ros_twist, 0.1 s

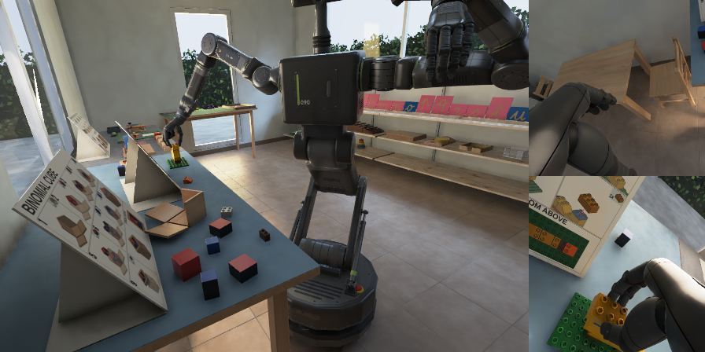R 97 -731 851, 3 2 -100, 77 -63 1, 25, tips 16 25 124, 23 65 126, 6 66 125, -10 43 56, -22 41 51. L 375 343 1128, 0 0 -100, -100 0 0, 96, tips 15 12 123, 21 -106 124, 4 -106 125, -13 -107 122, -28 -104 102. Base. Camera 1079 309 1146, -82 -45 -34, -46 89 -6

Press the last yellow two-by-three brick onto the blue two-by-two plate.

right_twist: {linear: {x: 0.002, y: -0.007, z: -0.018}, angular: {x: 0.00, y: 0.00, z: 0.00}}
right_gripper: {position: 0.010}
right_thumb: {thumb_x: 0.000, thumb_y: 0.000, thumb_z: 0.000}
right_index: {index_x: 0.000, index_y: 0.000, index_z: 0.000}
right_middle: {middle_x: 0.000, middle_y: 0.000, middle_z: 0.000}
right_ring: {ring_x: 0.000, ring_y: 0.000, ring_z: 0.000}
right_little: {little_x: 0.000, little_y: 0.000, little_z: 0.000}
left_twist: {linear: {x: 0.001, y: 0.004, z: -0.001}, angular: {x: 0.00, y: 0.00, z: 0.00}}
left_gripper: {position: 0.096}
left_thumb: {thumb_x: 0.000, thumb_y: 0.000, thumb_z: 0.000}
left_index: {index_x: 0.000, index_y: 0.000, index_z: 0.000}
left_middle: {middle_x: 0.000, middle_y: 0.000, middle_z: 0.000}
left_ring: {ring_x: 0.000, ring_y: 0.000, ring_z: 0.000}
left_little: {little_x: 0.000, little_y: 0.000, little_z: 0.000}
cmd_vel: {linear: {x: 0.000, y: 0.000}, angular: {z: 0.00}}
